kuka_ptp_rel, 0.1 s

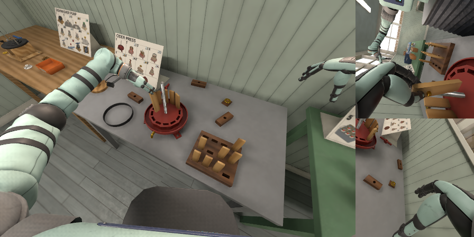R joints 93 110 -79 120 109 -64 27, 443 -388 386, 8 -19 -98, 93 37 0, 81, tips 13 -10 103, 18 89 104, 3 90 105. L joints 59 46 -38 64 153 -100 -81, 551 162 245, 26 -48 -84, 58 77 -27, 7, tips 13 -30 104, 20 -49 105, 5 -49 104. Torso joints 286. Base. Camera 113 5 645, 59 5 -81, 7 -100 -1

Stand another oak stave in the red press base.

R: PTP_REL {A1 0.04, A2 0.04, A3 0.03, A4 0.03, A5 0.05, A6 -0.06, A7 0.01}
L: PTP_REL {A1 1.16, A2 -2.30, A3 2.81, A4 -6.96, A5 -1.93, A6 -1.72, A7 -0.82}
L: GRIP(0.0)
